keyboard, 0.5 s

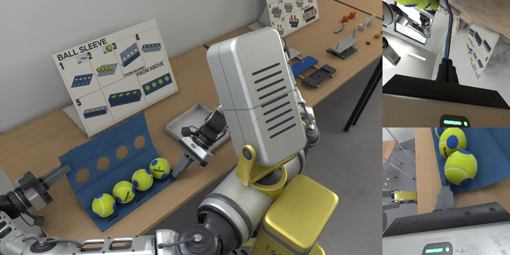R 5 880 677, -57 66 -49, -65 -1 76, 0. L -309 776 600, 70 -13 71, -67 26 70, 2. Base. Camera 899, 4 70 71, 100 -6 0

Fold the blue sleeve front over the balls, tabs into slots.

R> z4 L> d8 r4 s7 i5 j4 x1
